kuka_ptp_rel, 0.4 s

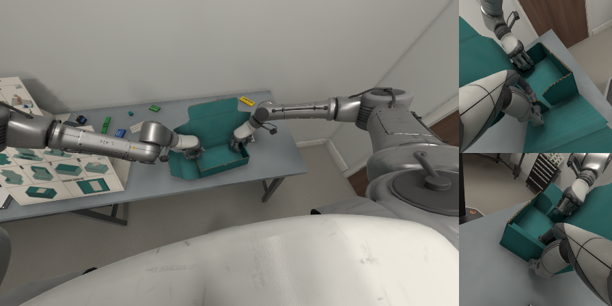R joints 52 57 -75 105 98 -44 -52, 539 -176 29, 0 0 -100, -11 99 0, 5, tips 18 43 132, 25 64 135, 7 65 134, -11 65 130. L joints 77 47 -116 112 38 -14 36, 523 51 55, 0 0 -100, -19 98 0, 0, tips 18 -41 122, 21 -59 122, 7 -48 68, -11 -47 60. Torso joints 818. Base. Head -13 58. Camera 125 -16 682, 52 -12 -85, -23 -97 0

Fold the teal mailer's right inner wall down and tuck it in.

R: PTP_REL {A1 0.03, A2 -0.10, A3 0.02, A4 -0.16, A5 0.08, A6 -0.08, A7 -0.06}
R: GRIP(0.0)
R: SET_index({index_x -0.1, index_y -1.3, index_z 0.3})
R: SET_middle({middle_x -0.2, middle_y -0.9, middle_z 0.2})
L: PTP_REL {A1 6.88, A2 2.36, A3 -1.87, A4 4.78, A5 3.85, A6 0.13, A7 0.72}
L: GRIP(13.7)
L: SET_thumb({thumb_x -1.4, thumb_y 11.5, thumb_z 0.2})
L: SET_index({index_x -2.6, index_y -11.5, index_z 1.3})
L: SET_middle({middle_x 0.0, middle_y 0.7, middle_z 8.5})
L: SET_ring({ring_x 0.0, ring_y 2.5, ring_z 8.3})
